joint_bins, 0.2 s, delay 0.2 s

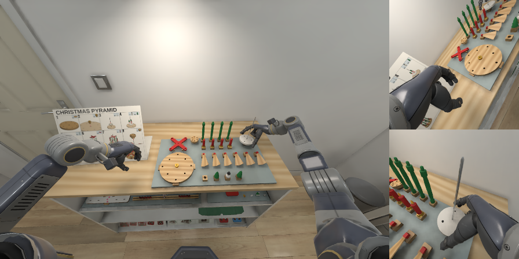R joints 36 66 -47 27 87 -71 -29, 658 -312 59, -16 51 -84, 97 24 -4, 96, tips 15 -12 123, 24 104 125, 6 106 125, -10 40 66, -21 39 60. L joints 83 69 -80 119 72 -71 5, 425 265 152, 0 0 -100, -90 43 0, 40, tips 15 -19 124, 24 -74 125, 6 -74 125, -10 -40 66, -21 -39 59. Torso joints 631. Base. Camera 118 1 619, 74 1 -67, 1 -100 0

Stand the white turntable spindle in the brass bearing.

128 128 128 128 128 128 128 255 128 128 128 128 128 128 128 128 128 128 128 128 128 128 128 128 128 128 128 128 128 128 107 128 128 128 128 128 128 128 128 128 128 128 128 128 128 128 128 128 128 128
